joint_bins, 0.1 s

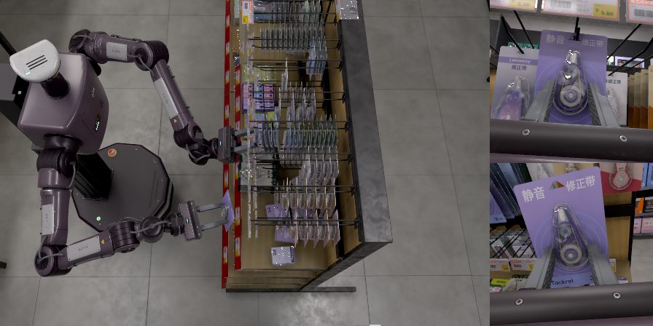R joints 19 78 9 109 -40 -1 94, 613 -358 1216, 92 35 -18, 33 -94 -11, 40. L joints 116 -14 -126 65 -23 -86 146, 690 -125 1269, 81 6 59, 7 -100 0, 40. Torso joints 681. Base. Camera 689 -689 2490, -1 37 -93, 100 8 2

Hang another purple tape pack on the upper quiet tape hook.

128 128 128 128 128 128 128 77 129 127 126 128 129 128 129 149 128 128 128 128
